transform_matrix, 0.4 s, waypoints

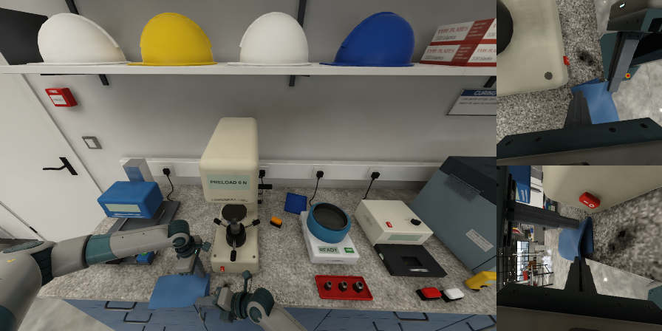R 362 190 883, 15 85 -50, -9 -50 -86, 3. L 450 204 899, -7 -17 -98, -100 0 7, 0. Camera 143 4 1657, 83 2 -56, 3 -100 0
right matrix: 0.984 -0.092 0.155 0.362 -0.180 -0.495 0.850 0.190 -0.002 -0.864 -0.504 0.883; gripper: 0.003
left matrix: 0.008 -0.998 -0.070 0.450 -0.985 0.004 -0.175 0.204 0.175 0.070 -0.982 0.899; gripper: 0.000

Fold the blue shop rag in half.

right matrix: 0.961 -0.169 0.218 0.393 -0.276 -0.583 0.764 0.183 -0.002 -0.794 -0.608 0.889; gripper: 0.000
left matrix: 0.007 -0.998 -0.069 0.451 -0.985 0.005 -0.174 0.203 0.174 0.069 -0.982 0.896
